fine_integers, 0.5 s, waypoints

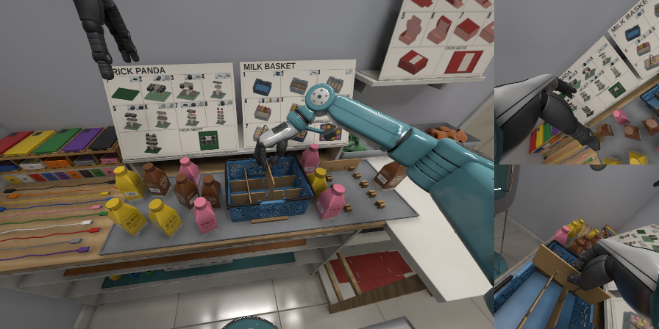R 509 -136 165, -14 15 -98, 6 99 14, 0, tips 16 40 123, 21 52 126, 3 52 125. L 542 148 442, 0 0 -100, -100 0 0, 96, tips 15 12 123, 21 -106 124, 4 -106 125. Camera 170 -14 513, 71 -13 -69, -18 -98 0
50944,-13563,16544,-816,-29923,-2197,0,1552,4008,12345,2147,5152,12551,310,5205,12512,54237,14788,44178,-22215,22214,1,9600,1519,1197,12310,2118,-10566,12424,410,-10619,12530

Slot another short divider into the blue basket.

50857,-13734,15837,-785,-30379,-2239,38,1897,6583,11082,1947,3152,11551,510,4105,11912,54235,14793,44170,-22217,22207,6,9600,1519,1197,12310,2118,-10566,12424,410,-10619,12530
